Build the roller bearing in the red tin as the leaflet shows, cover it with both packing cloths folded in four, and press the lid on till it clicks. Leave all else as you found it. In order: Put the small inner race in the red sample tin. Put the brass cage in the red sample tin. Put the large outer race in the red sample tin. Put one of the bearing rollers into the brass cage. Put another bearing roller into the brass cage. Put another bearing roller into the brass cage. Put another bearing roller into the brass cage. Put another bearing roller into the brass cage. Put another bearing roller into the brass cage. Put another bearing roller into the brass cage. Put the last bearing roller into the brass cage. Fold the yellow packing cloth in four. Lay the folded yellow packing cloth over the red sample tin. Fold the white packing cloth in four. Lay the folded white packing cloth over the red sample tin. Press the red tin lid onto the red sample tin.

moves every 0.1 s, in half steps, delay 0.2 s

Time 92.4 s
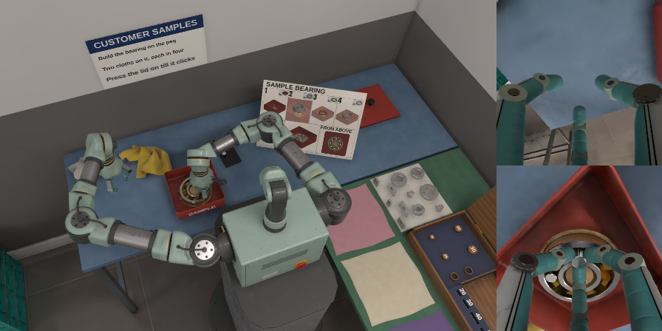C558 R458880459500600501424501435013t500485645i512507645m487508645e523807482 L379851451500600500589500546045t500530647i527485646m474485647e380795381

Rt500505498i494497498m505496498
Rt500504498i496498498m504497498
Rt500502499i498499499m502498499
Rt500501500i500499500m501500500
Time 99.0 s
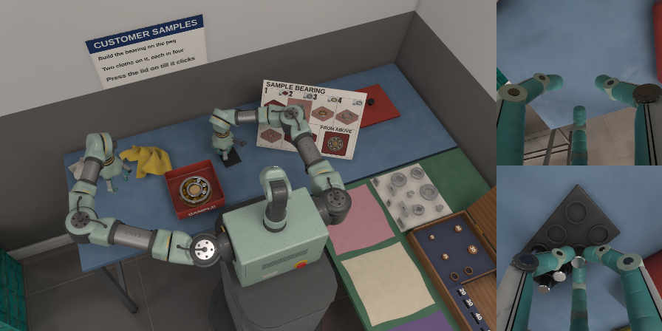C558 R476885507500600501424501435013t500485646i512507645m487507646e544809491 L379851451500600500589500546045t500530647i527485646m474485647e380795381

R500438496m509494495
R490430486
R478428473
R462440454
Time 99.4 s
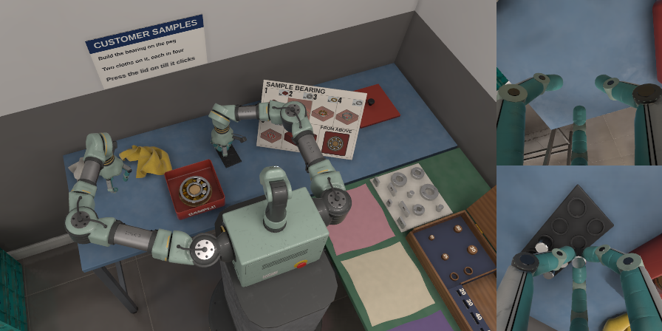C558 R476875506500600501424501435013t500485646i512507645m487507646e544803491 L379851451500600500589501546045t500530647i527485646m474485647e380795381

R448458438
R438478430
R433490426
R433496426
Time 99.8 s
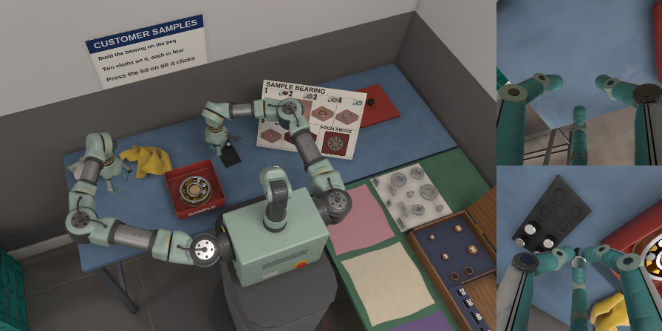C558 R468867498500600501424501435013t500485646i512507645m487507646e538798488 L379851451500600500589501546045t500530647i527485646m474485647e380795381

R433498426
R435500427
R435500427
R438502426
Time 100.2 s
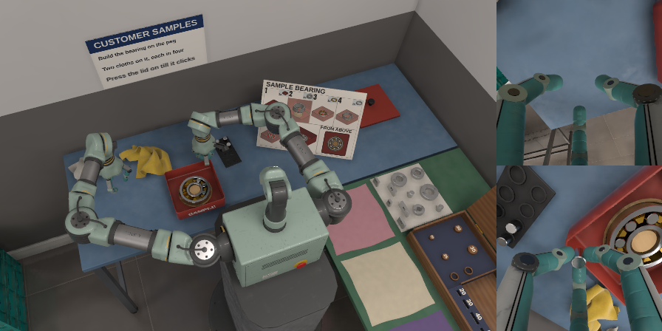C558 R456867486500600501424501435013t500485646i512507645m487507646e526798483 L379851451500600500589501546045t500530647i527485646m474485647e380795381

R441504429
R451518441
R464534459
R481544476
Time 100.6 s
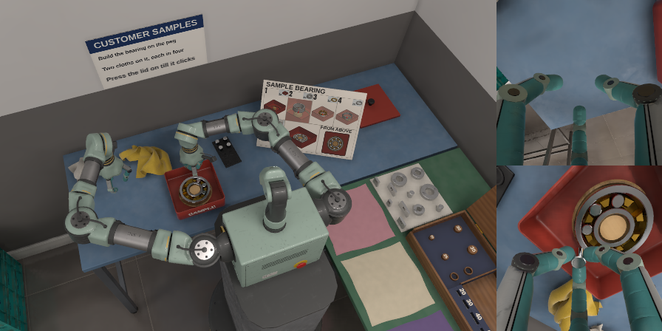C558 R447868475501600501424501435013t500485646i512507645m487507646e518799478 L379851451500600500589500546045t500530647i527485646m474485647e380795381

R493542489
R501532496
R503520499
R503510499
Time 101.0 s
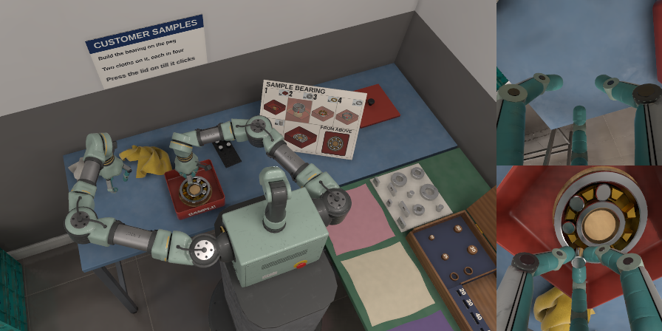C558 R443876471500600501424501435013t500485646i512507645m487507646e513805475 L379851451500600500589501546045t500530647i527485646m474485647e380795381

hold
hold
hold
hold
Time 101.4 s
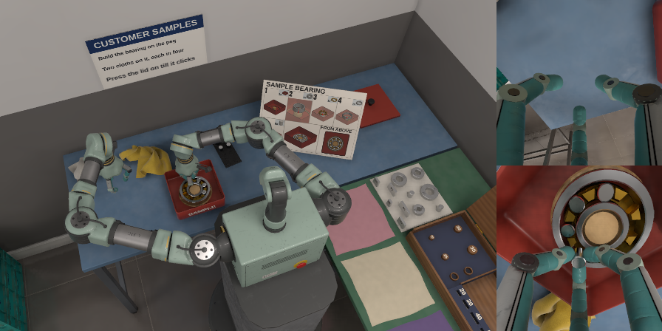C558 R443878471500600501424501435013t500485646i512507645m487507646e513806475 L379851451500600500589500546045t500530647i527485646m474485647e380795381

hold
R503498497
R501500496
R501502496
R501504498
R503506499
R503506499
R503506499
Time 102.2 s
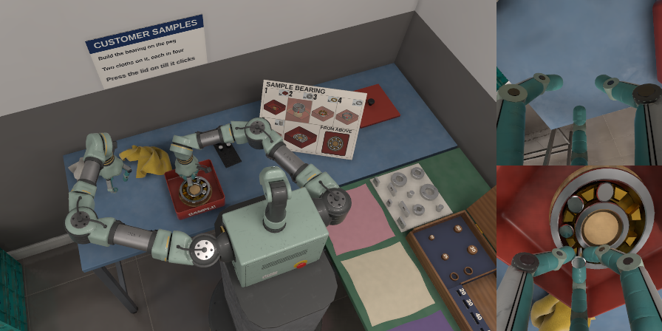C558 R443879471500600501424501435013t500485646i512507645m487507646e512807474 L379851451500600500589500546045t500530647i527485646m474485647e380795381

hold
R505502498
R505500498
hold
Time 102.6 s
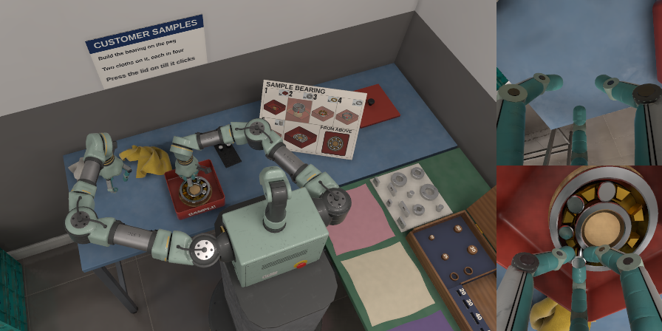C558 R443880471500600501424501435013t500485646i512507645m487507646e512808474 L379851451500600500589500546045t500530647i527485646m474485647e380795381

hold
hold
Rt500504499i496497498m505497498
Rt500501500i499500500m501500500
Rt500499500i501501500m499501500
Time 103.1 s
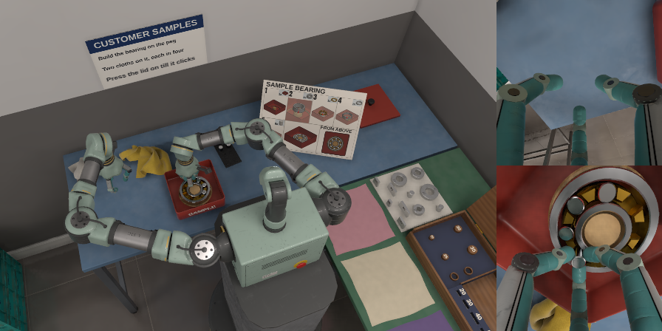C558 R443880471500600501424501435013t500485646i512507645m487507646e513808474 L379851451500600500589500546045t500530647i527485646m474485647e380795381

Rt500497500i502502500m497501500
Rt500496500i503502500m497502500
Rt500495500i505502500m495503500
Ri505502501
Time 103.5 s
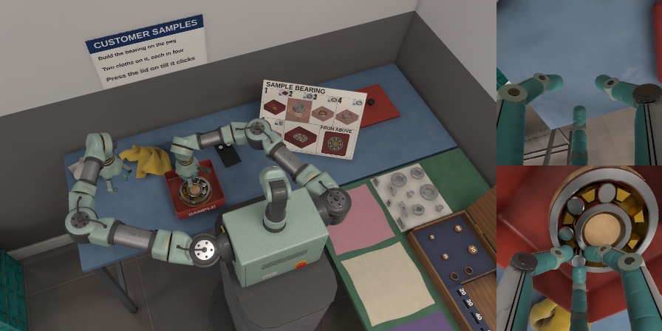C558 R443880471500600501424501435019t500481647i514509646m485508646e513808474 L379851451500600500589500546045t500530647i527485646m474485647e380795381

Rt500496500
Ri503502500
R503498499
Ri503502500
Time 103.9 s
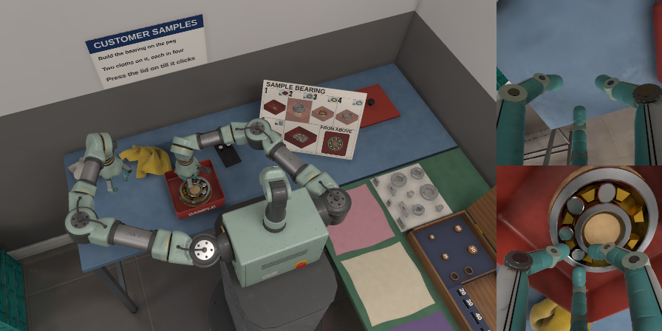C558 R443880471500600501424501435028t500477646i518510646m481511646e513808474 L379851451500600500589500546045t500530647i527485646m474485647e380795381

R503494499t500500501i501501501
R503490499t500501500
R503486499t500504498i495497498m505498498
R503478499t500501500i499499500m499501501
R503468499
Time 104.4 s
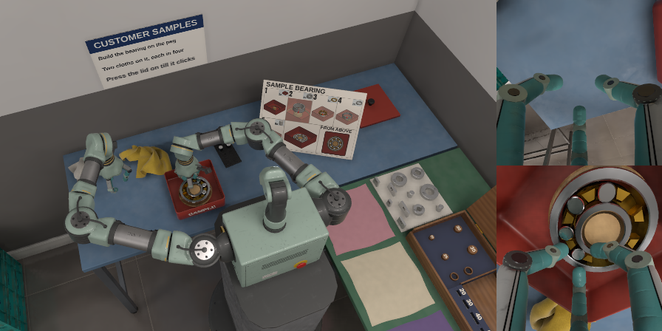C558 R443880471500600501424501435030t500477647i521512647m481511646e512808474 L379851451500600500589500546045t500530647i527485646m474485647e380795381

R508458503t500498501i502501501m497501501
R515448512
R527452529
R541464549
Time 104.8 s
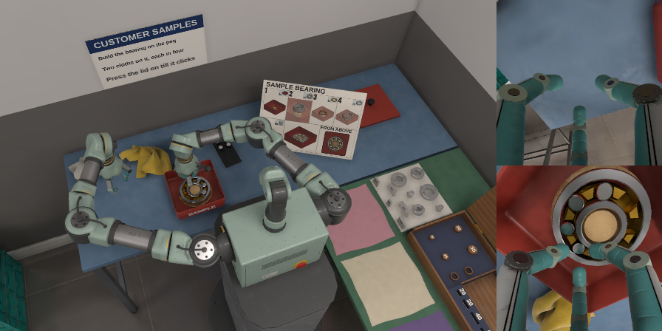C558 R443875471500600501424501435029t500478647i519511647m480511647e513803475 L379851451500600500589500546045t500530647i527485646m474485647e380795381

R555480563
R564492575
R569496579
R570498581
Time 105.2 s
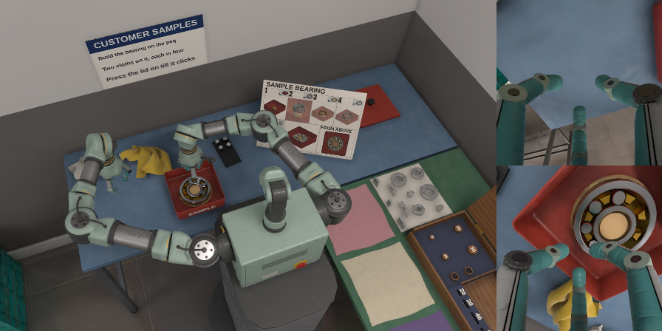C558 R448869478500600501424501435029t500477647i520511647m480511646e519800478 L379851451500600500589500546045t500530647i527485646m474485647e380795381

R571496580
R569494579
R569494579
R568496581
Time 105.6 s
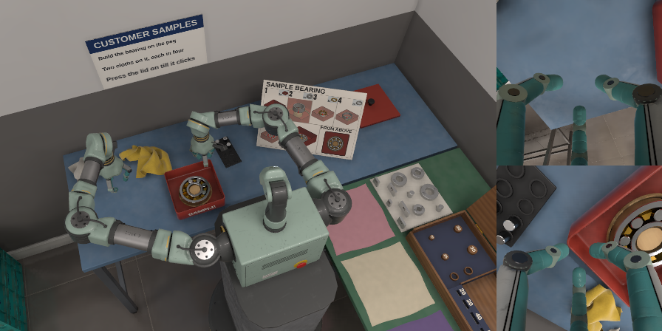C558 R461869494500600501424500435029t500477647i520511647m480511646e532799486 L379851451500600500589500546045t500530647i527485646m474485647e380795381

R570498581
R570500581
R566512576
R559530566
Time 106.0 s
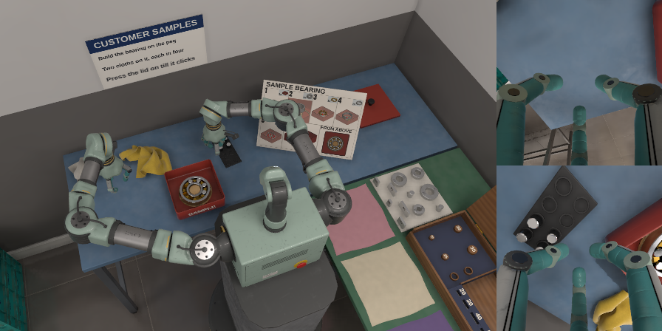C558 R472869507500600501424501435029t500477647i520511647m480511646e541799490 L379851451500600500589500546045t500530647i527485646m474485647e380795381

R544550548
R527560529
R513560511
R506552502
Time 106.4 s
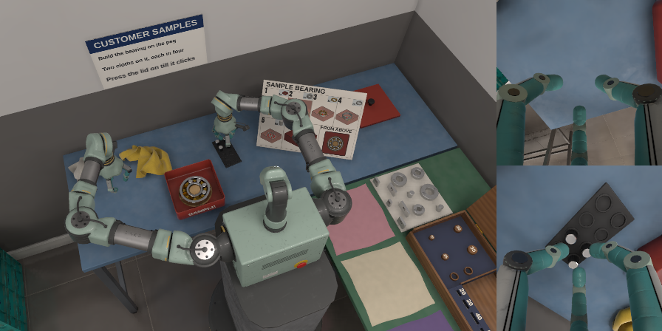C558 R480873518500600500424500435029t500477647i520511647m480511646e545802491 L379851451500600500589501546045t500530647i527485646m474485647e380795381

R503540497
R503528499
R503518497
hold
